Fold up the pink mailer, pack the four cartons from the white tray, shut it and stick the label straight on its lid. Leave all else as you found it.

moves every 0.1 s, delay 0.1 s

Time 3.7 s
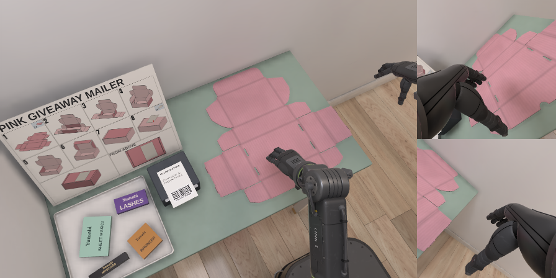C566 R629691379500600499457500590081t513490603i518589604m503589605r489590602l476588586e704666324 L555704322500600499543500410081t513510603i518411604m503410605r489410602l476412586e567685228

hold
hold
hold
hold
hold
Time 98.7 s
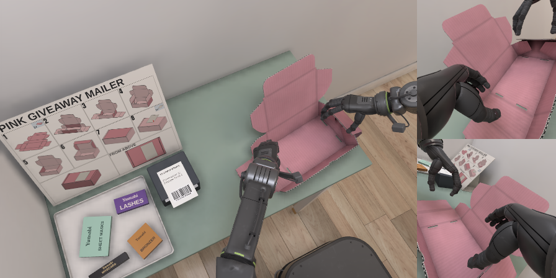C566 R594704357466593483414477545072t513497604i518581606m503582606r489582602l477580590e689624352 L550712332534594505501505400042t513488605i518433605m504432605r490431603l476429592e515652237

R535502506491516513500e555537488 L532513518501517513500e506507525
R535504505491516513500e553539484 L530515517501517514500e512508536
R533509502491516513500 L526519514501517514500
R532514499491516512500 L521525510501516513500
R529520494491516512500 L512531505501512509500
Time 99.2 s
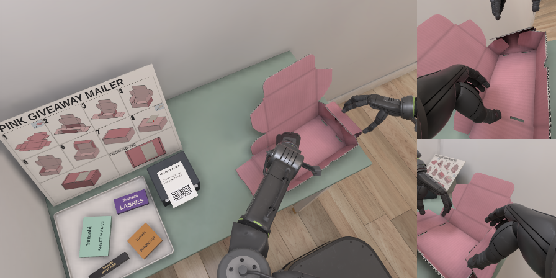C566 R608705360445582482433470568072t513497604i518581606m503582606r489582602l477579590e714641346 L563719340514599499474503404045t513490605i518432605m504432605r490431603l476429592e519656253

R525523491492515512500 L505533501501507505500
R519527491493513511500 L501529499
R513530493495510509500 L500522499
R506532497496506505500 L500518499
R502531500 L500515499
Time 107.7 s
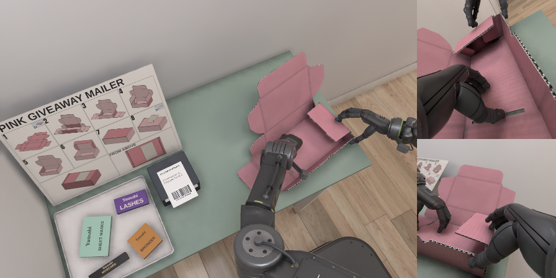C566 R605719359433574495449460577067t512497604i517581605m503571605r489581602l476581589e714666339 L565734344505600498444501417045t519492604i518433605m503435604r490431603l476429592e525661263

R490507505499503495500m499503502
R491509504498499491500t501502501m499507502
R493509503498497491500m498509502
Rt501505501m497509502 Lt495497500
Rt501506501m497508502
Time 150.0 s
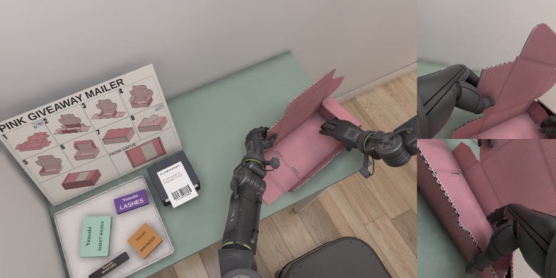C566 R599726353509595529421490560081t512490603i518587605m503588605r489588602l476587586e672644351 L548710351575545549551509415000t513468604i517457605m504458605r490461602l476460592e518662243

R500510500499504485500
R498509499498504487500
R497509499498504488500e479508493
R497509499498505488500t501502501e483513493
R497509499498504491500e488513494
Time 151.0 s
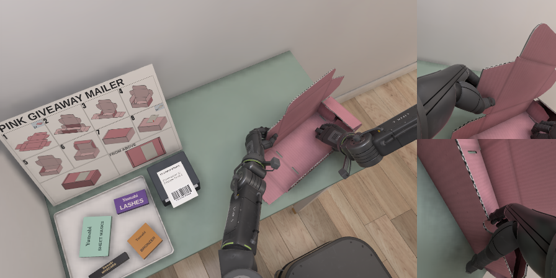C566 R598732353538590522428515567081t512492604i516587605m503588605r489588602l476587586e659647347 L548710351575545549551509415000t513468604i517457605m504458605r490461602l476460592e519662243

Ri502501500
R502502500
R502497498t501500500
R500489495499500500500i503501500 Lt500474487i498517491m499504498r500502499
R496478491497499506500
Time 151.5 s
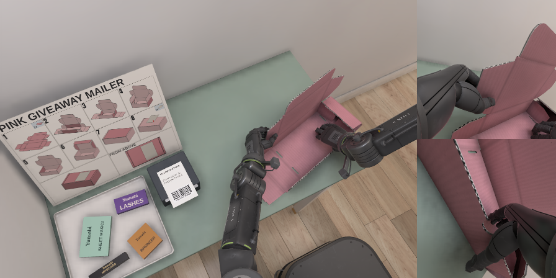C566 R598732353539590521428515567081t513492604i518588605m503588605r489588602l476587586e659647347 L548710351575545549551509415000t513468604i517457605m504458605r490461602l476460592e519662243

R494470489494498513500i499500500
R496470493494498516500t499499500i499500500 Lt499474487i497516492m500502499
R500475499494499516500
R502479503495500515500e529492507
R504482506495500515500e531494506
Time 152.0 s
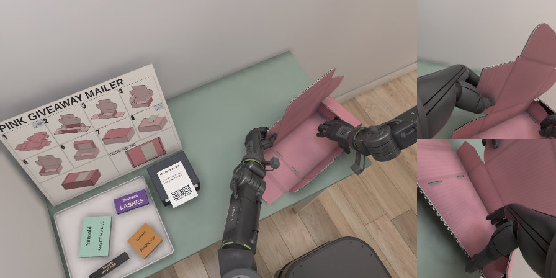C566 R595721350521597515424506565081t513491604i518588605m503588605r489588602l476587586e667643350 L548710351575545549551508415000t513467604i519457605m503458605r489461602l476460592e519662243

R507487510494500514500e530497504
R510493515493501512500
R512496518493501511500
R512498519493501510500
R509498513495501507500
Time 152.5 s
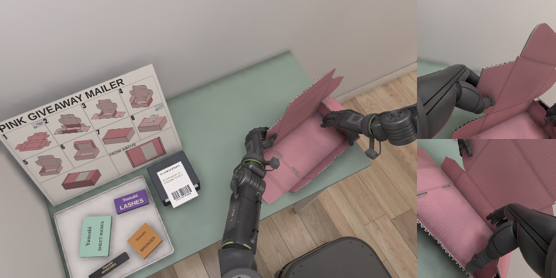C566 R598717355502600506425497566081t513491604i518588605m503588605r489588602l476587586e681641352 L548710351575545549551509415000t513467604i519457605m503458605r489461602l476460592e519661243

hold
hold
hold
R508498498500502508500 L502501499498500502500t500471484i497519489m501504498r501504498
R516497496500504516500 L502501499497500503500t501466479i497522487m501506497r502505498
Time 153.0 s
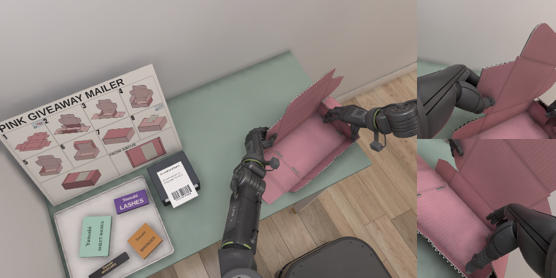C566 R599716358497600502425496566081t513491604i518588605m503588605r489588602l476587586e687642352 L548710351575545549551508415000t513467604i518457605m503458605r489461602l476460592e519661243

R522497494500506522500 L503501499496500505500t501465478i497523486
R523498494500506523500 L503501498496500505500t501464478i497525486m501508497
R518501497501507522500 L503501498496500505500i497525486r501505497
R514504500503507520500 L503502499496500504500
R511507502503507520500e525529483
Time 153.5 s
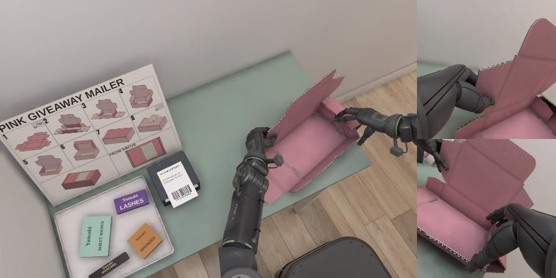C566 R606715356467594505436474572081t513491604i518588605m503588605r489588602l476587586e705652348 L548710351571552547551508414000t513467604i518457606m503458606r490460602l476460592e518659243

R509507503504506519500e521528483
R505507504503505515500
R500506505503504511500
R496505506503503508500
R495505507503502507500
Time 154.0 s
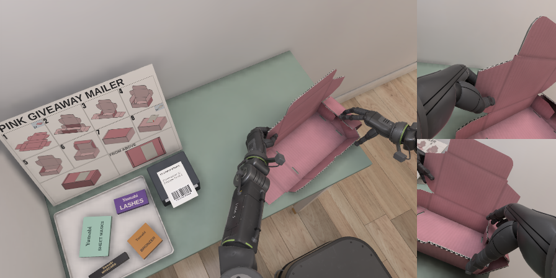C566 R608718358447584512450457575081t513491604i518588605m503588605r489588602l476587586e713663341 L548710351571554546551507414000t513467604i518457605m503458606r490460602l476460592e517659244

R495504507502502505500
R496504507502502504500 Lm502509495
R495504507502502503500
R495504506502501502500
R496502504502501501500t500502501 L502502499m498512493
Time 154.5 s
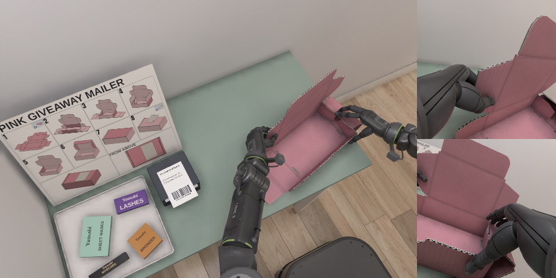C566 R605720362442580517455452575081t513490603i518588605m503588605r489588602l476587586e711668339 L548710351571554546551507414000t513467604i518457605m507458606r490460602l476460592e517659244

hold
Rt500503501
Rt500504501i500498501m500499500r500496500l500497502 Lm501509495
Rt500508502i500496501m500498500r500494500l500496502
hold
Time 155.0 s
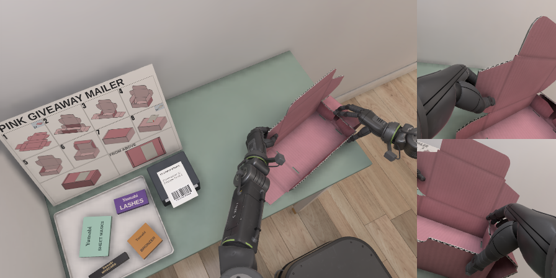C566 R604720362442579518456451575081t512490603i518587605m503588605r489586602l476585587e710669339 L548710351571554546551507414000t513467604i518457605m506458606r490460602l476460592e518659244

R500501501500499501500t501510502i500495501m500495500r500495500l500496502 L503502498m498512492
R500501502499499501500 L504502497
R500502503498499500500t502506502r500497500l500497501 L504503496
R500502504497499500500t502503501m500498500r500498500l500498501 L504503497m501508495
R500503504496498499500t502502500r500498500 L503503497
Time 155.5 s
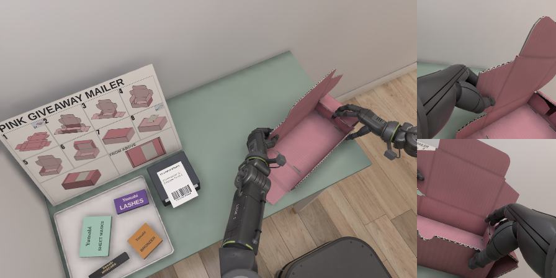C566 R604721363441579516455451575073t511496605i518581606m503583605r489579602l477580590e710669339 L549710350571554546551507414000t513467604i518458605m503459605r490461602l476460592e518659243

R500503504495497498500t501501500i500500499 Lt502464477m500510494
R501502503496498498500t501500500i500501499 Li497523486m498513492
R501501502
Ri500501500l500499500 Lm500509495
Lm501507496
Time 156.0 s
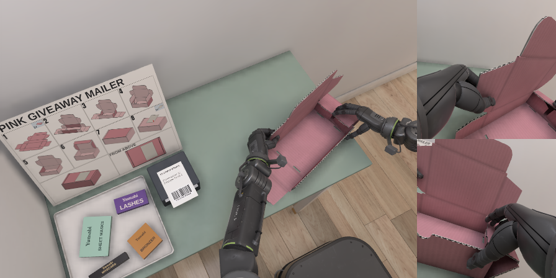C566 R605722364442581510452456576074t513496605i518581605m503582605r490578602l477579590e710667340 L549710350571554546551507414000t513468604i518458605m503459605r490461602l476460592e518660242

hold
hold
Rt500502499l500499501
Rt501507499r500498500
Rt501510499l500500501
hold
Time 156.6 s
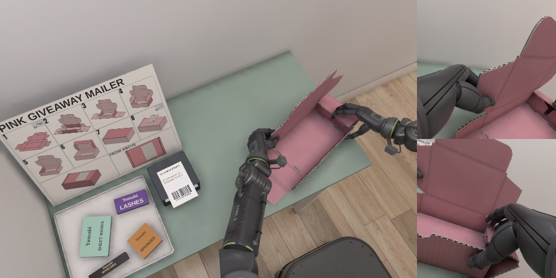C566 R605722364442581510452456576071t513498604i518582606m503582605r490579602l477578591e710667340 L549710350571554546551507414000t513467604i518458605m502459605r490461602l476460592e518660242

Rt499501500r499496500
Rt498491500r499495501
Rt498486499r499494501
Rt499491499
R500500499499500500500t501501500r500496500
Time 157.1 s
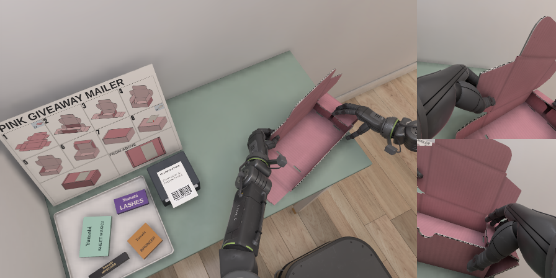C566 R604722364442581510452456576078t511491604i518582606m503582605r489577602l477577591e710667340 L549710350571554546551507414000t513467604i518458605m502459605r490461602l476460592e518660242

Rt501506501r501497500
Rt501505501r501498500
Rr501499500
Rr501500500
Rr500501499
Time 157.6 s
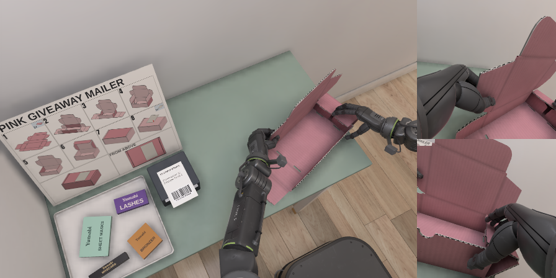C566 R604722364442581510452457576073t512496604i518582606m503582605r490577602l477577591e710667340 L549710350571554546551507414000t513467604i518458605m502459605r490461602l476460592e518660242

hold
Rr499502500
Rr498501500
Rr498500501
Rr498498501
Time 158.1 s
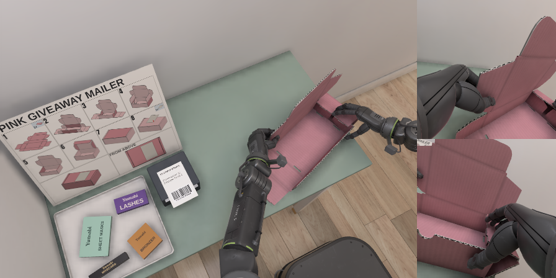C566 R604722364442581510452457576073t512496604i518582606m503582605r489579602l477577591e710667340 L549710350571554546551507414000t513467604i518458605m502459605r490461602l476460592e518660242

Rr499497502
R498500499500501499500r500496502 Lt501464478i497524486m502509496r500504498
R495501497500503497500r501495501
R492501495500505496500r502494500
R490502494500506495500r502495498 L501503500m499511493
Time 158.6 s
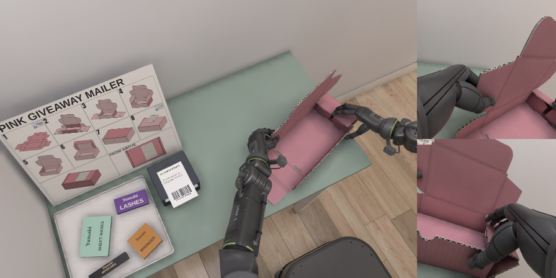C566 R604721364444582512453457577073t512496604i518582606m503582605r489578603l477577591e709667341 L549710350571554546551507414000t513468604i518458605m506458606r489461602l476460592e518660242

R491502493500506494500r502497498
R491502493499506494500t501502500r500498498e481498507
R492501494498506493500r499498499 Lm501509495
R492501495498505493500t501503501r497498501
R493501495498505493500t501504501r496498503
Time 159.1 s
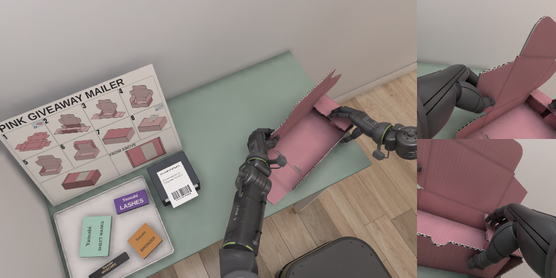C566 R600722362453587516457462582073t512496604i518582606m503582605r490578600l477577591e702667343 L549710350571554546551507414000t513468604i518458605m502459605r489461602l476460592e518660243

R493501495498505493500r497495503 Lm502508496
R492502495497505492500t502504501r498494504
R490504496496505489500r501492503
R489506496495505487500r504490502
R488507495494505486500
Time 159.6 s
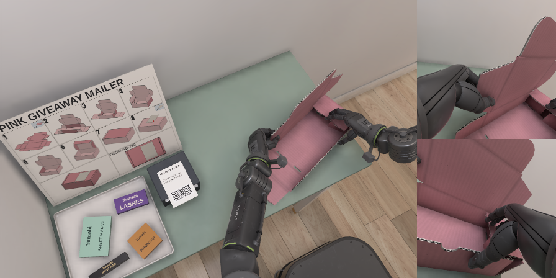C566 R598721360466592518459469586073t511497605i518582606m503582605r487582604l477577591e694666345 L549710350571554546551507414000t513468604i518458605m501459606r489461602l476460592e518660243

R490507496494504489500
hold
R498505498t502498499r498499498
Rr498501497 Lt501464478m503509495
hold
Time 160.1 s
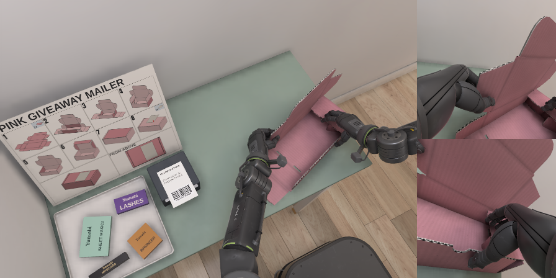C566 R595722358478596516460476589072t513497605i518582606m503582605r489582602l477577591e686665346 L549710350571554546551507414000t513468604i518458605m501459606r489461602l476460592e518660243

Rt501498499r499494499
R501503501499500500500t500499500m501499501r501490500
R502502501500499501500t500500501m501498502r501489501
R503502501501499501500t499501501m501497502
R503501501502498502500
Rt500501500m500498500
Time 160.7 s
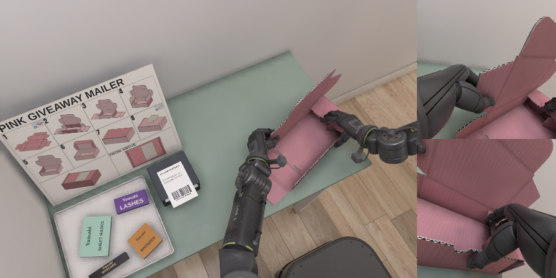C566 R595722358477596517459475588073t513496605i518582606m504581606r490577601l477577591e686665346 L549710350571553546551507414000t513467604i518458605m502459606r489461602l476460592e518660243

Rm499499499
Rt500502500m499501498
Rt500503500
Rt500503500m500502500 Lt500464478i497525485m502510494
Rt500503500
R503501500500500501500
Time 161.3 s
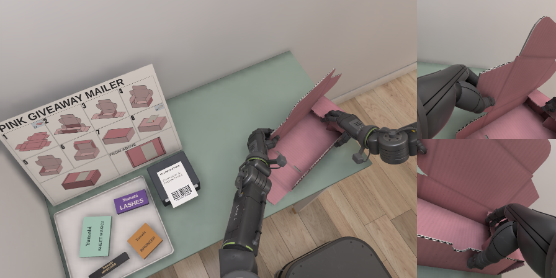C566 R595722359476595517459473587072t513497604i518582606m503581605r490576601l477577591e687665346 L549710350571554546551507414000t513467604i518458605m503459606r489461602l476460592e518660243

R504500500501498502500t499503501
R505500500501497504500
R506499501501496505500
R505499501501497504500e509498500
hold
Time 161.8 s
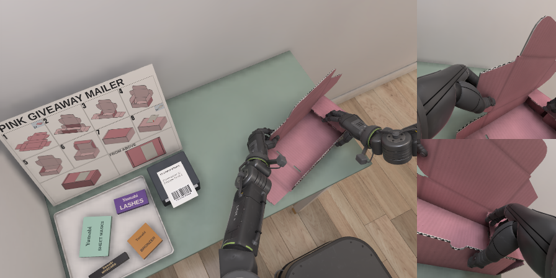C566 R596722359472594518457471585071t513498605i518582606m503582605r489573601l477577591e690665346 L549710350571554546551507414000t513468604i518458605m506459606r489461602l476460592e518660242

hold
R501500500t499498499
Rt499497499 Li497524486m498511493r502504498
Rt499496499
Rt499499500
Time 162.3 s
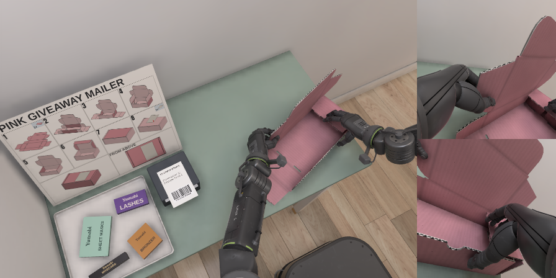C566 R597722359470594518456469584073t512496604i518582606m503582605r489572601l477577591e691665346 L549710350571554546551507414000t513468604i518458605m506459605r489461602l476460592e518660242

Rt500501501
R499500499499501500500 Lt501464478m500510494
R498501498t500502500
R496501498498502499500
R496501498498502499500
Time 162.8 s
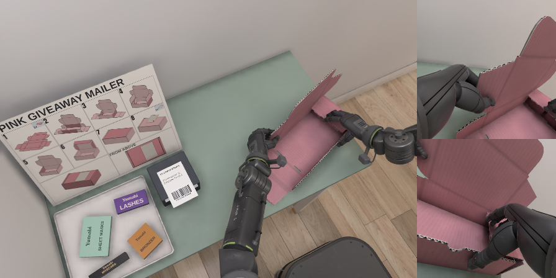C566 R596722359470594518457470585074t512496605i518582606m503582605r489572601l477577591e691665346 L549710350571554546551507414000t513468604i518458605m504459605r490461602l476460592e518659242

R496501498498502499500t501502500
R497502497498501499500t502503501
R497502496498501499500t503505501
R496502496497501499500t503506502
R496502496497501499500t503506501
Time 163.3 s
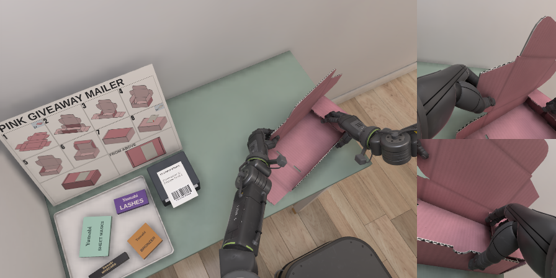C566 R595722358472595516458473587073t511496604i518582606m503582605r489574601l477577591e688665346 L549710350571554546551507414000t513468604i518458605m504459605r490461602l476460592e518659243

R497502497
R498502498
R498502499499500500500
hold
hold
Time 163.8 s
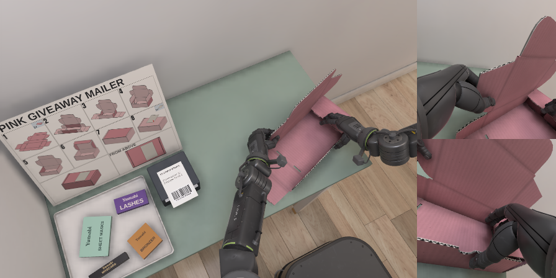C566 R594723356473595515459475588071t510498604i518582606m503582605r489574601l477577591e687666346 L549710350571554546551507414000t513468604i518458605m504459605r490461602l476460592e518659243

hold
R504499500502500504500
R509497499505501508500
R512495499508501510500t503498500
R514494499508501512500t501496500e520506495
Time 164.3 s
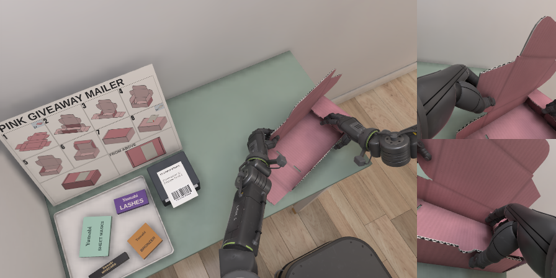C566 R595722356470594516460472587070t512499605i518582606m503582605r489572601l477577591e689667346 L549710350571554546551507414000t513468604i518458605m504459605r490461602l476460592e518659243

R519494504508503514500t500494499
R525495509508505517500t500498500
R529495511507507519500t500501500
R531496512506508519500
R528498512501509517500t500502500e525505489
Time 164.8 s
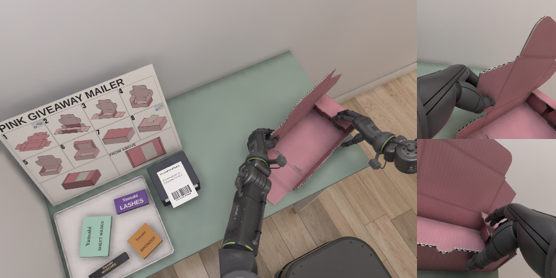C566 R603720359452583529473454585075t513495604i518582606m503582605r489572601l477577591e700670342 L549710350571554546551507414000t513468604i518458605m504459605r490461602l476460592e518659242

R524501514495511513500
R521503515490512511500
R519504515489512509500
R513505512490510507500
R506508510492507505500
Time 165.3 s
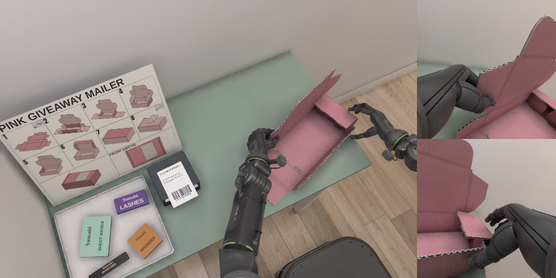C566 R613720365441574533496457590073t513497605i518582606m503582605r489572601l477577591e710671338 L549710350571554546551507414000t513468604i518458605m504459605r490461602l476460592e518659243

R501509509492506503500
R499509508493505502500
R499506506
R500503503498501501500 Lt502464477r500503498
hold
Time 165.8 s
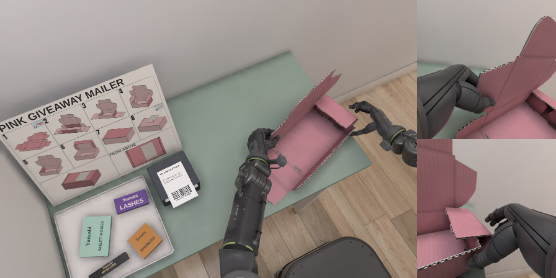C566 R614723369440574530507468594073t513496604i518582606m503582605r489572601l477577591e709673338 L549710350571554546551507414000t513468604i518458605m504459605r490461602l476460592e518659243

Rt500502501
Rt500503501
R499500499501500500500t500504501
R493500495505499501500t500504501
R487500492509496502500t501504500e489508500
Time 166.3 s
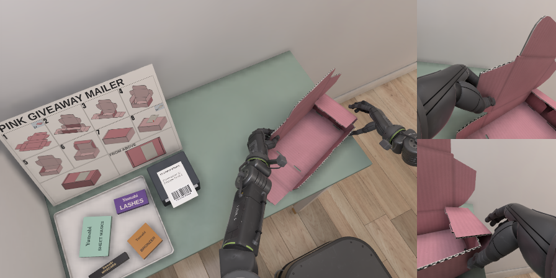C566 R614723370440574529507468595072t512497605i518582606m503582605r489572601l477577591e709673338 L549710350571554546551507414000t513468604i518458605m504459605r489461602l476460592e518659243

R486499491510493503500t501502499e491506500
R489498493508491502500t502502499
R492498494506490502500t503501499
R493498495505490502500t503497500m501499500
R493498495505491502500t502492499m501498500
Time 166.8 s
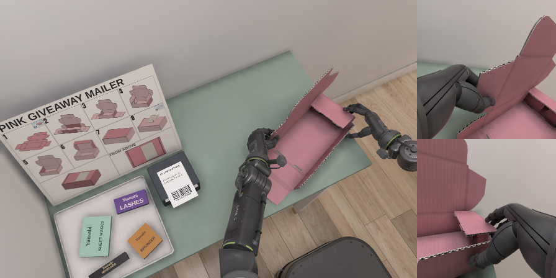C566 R609723367435569532499457590070t512500604i518582606m503583605r489572601l477577591e707674337 L549710350571554546551507414000t513468604i518458605m504459605r489461601l476460592e518659242

R492498494504491502500t501490499m502497500
R491498493504491502500t499496500m502495500
R491498493503491502500t499503501m502493501
R492499494502493502500m501492501
Rt500504501m499493501
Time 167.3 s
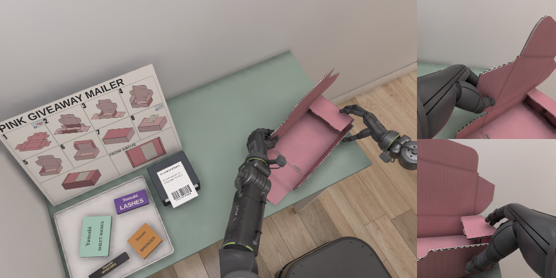C566 R606722365429565528489451587077t513492604i518582606m505582605r486574601l476577591e708674337 L549710350570554546551507414000t513468604i518458605m504459605r489461602l476460592e517659242

Rm497498500
Rt500502501m495500500
Rt500504500m493503499
R497500498t501505500m492504499
R496500498499502500500t502506499m493504499 L503503501
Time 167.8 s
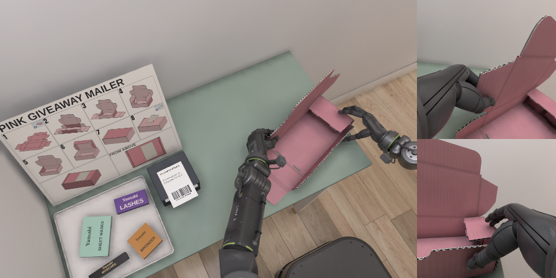C566 R606722364428564526487450586073t512496605i518582606m503581605r484576601l476577591e708675337 L549710350570554546551507414000t513468604i518458605m504459605r489461602l476460592e517659242

R496500499498505499500t502507500m496502500 L502503501t502464478i497525485r501502499
R495499499497507499500t501505500m502498501 L502503502
R496500500497508498500t501503501m507495501
R498500500498506499500e491501502
L502502501
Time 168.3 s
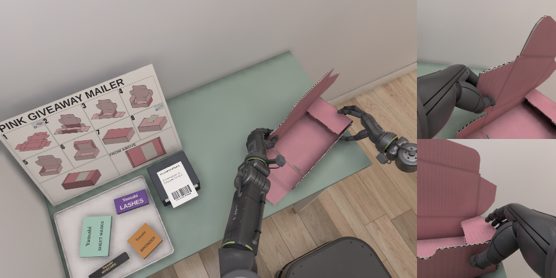C566 R604721364430565530493452588070t511500604i518582606m501584605r488575601l477577591e705676337 L548710350571554546551507414000t513468604i518458605m504459605r490460602l476460592e517659243

hold
hold
hold
R497501498499498499500
R494501496499497498500
R494500495501495497500
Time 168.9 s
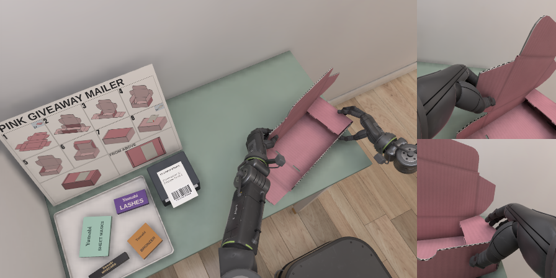C566 R604722364432566531495453588069t511500604i518582606m505581605r489575601l477577591e704676337 L548710350571554546551507414000t513468604i518458605m504459605r490460602l476460592e517659243

R494498495503493497500t501496500m498501500
R493498497503492495500t501493500
R492498498501492492500t501491499
R492498498499492490500t501494499
R492498497498492489500t501500500
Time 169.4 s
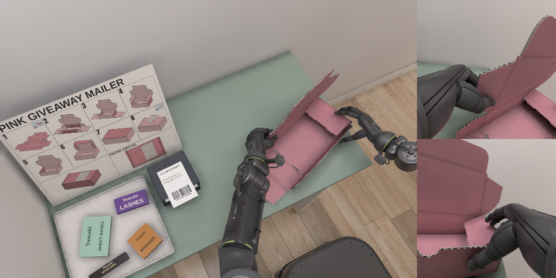C566 R603721363434570528484451586076t512493604i518582606m503582605r485576601l476577591e704674339 L548710350570554546551507414000t513468604i518458605m504459605r490460602l476460592e517658243

R491499497498493488500t500504501
R490500496497494486500t500505501
R488500496497495486500t500504500e482484513
R488500495497496485500t500502500
R488502494496497484500 Lt507462475i498522487m500511493r501504498
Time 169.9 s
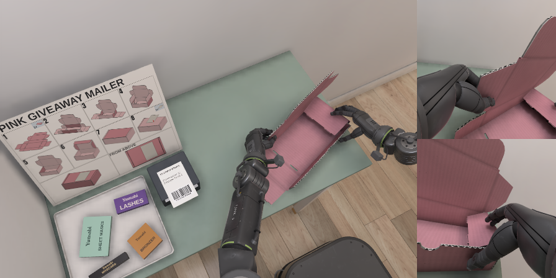C566 R601722363447582521470459586073t513496605i518582606m503582605r482578600l475577591e701668343 L547710350570554546551507414000t512468604i518458605m504459605r490460602l476460592e517658243

R487503493495498484500
R487504493495498483500m500499500
R486506493494499483500m500498500
R486507493493499483500m499496501
R486509492492499483500m498495501
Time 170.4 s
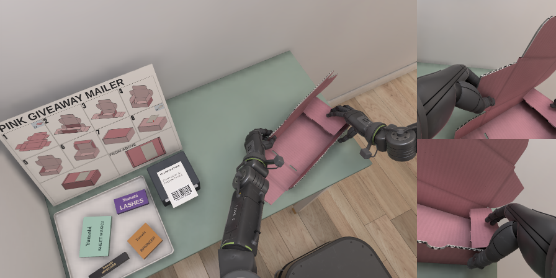C566 R599722362469593519465471589074t513496605i518582606m504584605r479581600l473577591e691663347 L547710350570555547551507415000t513467604i517458605m504458605r490460602l476460592e517658243

R486511493491498483500m497493502e467489504
R487512493490498483500m496491503
R491512493491497488500m496490503
Rm497491504
Rt500501500m498492504
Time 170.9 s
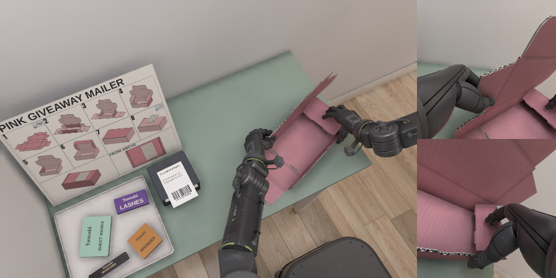C566 R596722361492599513464485592074t512496604i518582606m502584604r471585598l477576591e679658349 L547710349570554547551507415000t513467604i517457605m504458605r490460602l476460592e517658243

Rm500492504
Rt501502500m502492504
Rm503492504
R497511495m503492504 L506502504
R498509497m501491503 L505502504
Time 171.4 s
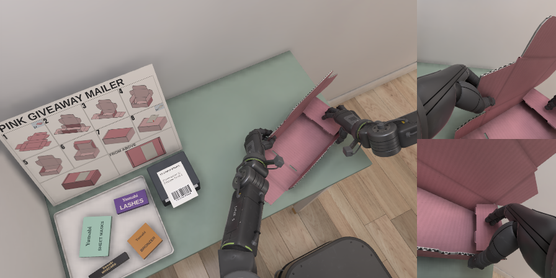C566 R596722361494599513464486592072t512497604i518582606m505583606r470586598l477577591e678658349 L547710349570554547551507415000t513467604i517457605m505458605r490460602l476460592e517658243

R498507498 L503502505
R499505498 L503502505
L502502505
Rt500499501m495502497 L502502504
Rm491507496 L502502504
